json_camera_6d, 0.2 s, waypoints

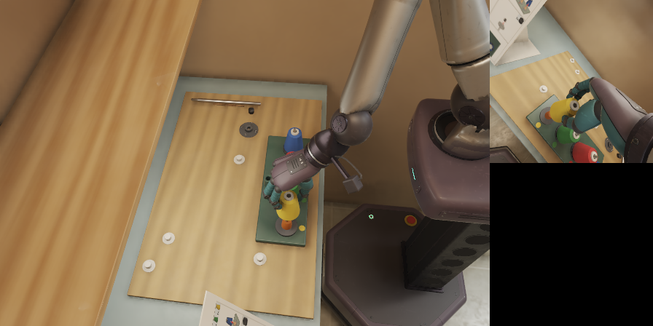R 99 81 888, 5 55 83, -97 21 -8, 34, tips 15 24 124, 24 73 125, 6 72 125, -10 43 56, -22 42 51. Base. Camera 1758, -5 -55 -83
{"arm": {"position": [0.099, 0.081, 0.888], "rotation": [0.219, 0.805, -0.552, -0.974, 0.211, -0.078], "gripper": 0.034, "thumb": [0.015, 0.024, 0.124], "index": [0.024, 0.073, 0.125], "middle": [0.006, 0.072, 0.125], "ring": [-0.010, 0.043, 0.056], "little": [-0.022, 0.042, 0.051]}, "base": [0.000, 0.000, 0.000]}

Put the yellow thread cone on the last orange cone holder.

{"arm": {"position": [0.101, 0.102, 0.920], "rotation": [0.218, 0.805, -0.552, -0.974, 0.210, -0.079], "gripper": 0.019, "thumb": [0.016, 0.039, 0.120], "index": [0.023, 0.063, 0.123], "middle": [0.006, 0.064, 0.122], "ring": [-0.010, 0.043, 0.056], "little": [-0.021, 0.041, 0.052]}, "base": [0.000, 0.000, 0.000]}
